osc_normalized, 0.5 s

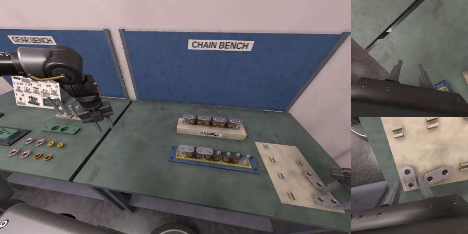R 382 -534 49, 0 0 -100, 100 6 0, 46. L 430 404 172, 0 0 -100, 68 -73 0, 39. Base. Camera 133 17 561, 74 15 -66, 20 -98 0

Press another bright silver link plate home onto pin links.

[-0.007, -0.002, -0.042, 0.000, 0.000, 0.000, 0.17, 0.000, 0.000, 0.000, 0.000, 0.000, 0.000, 0.29, 0.000, 0.000, 0.000]
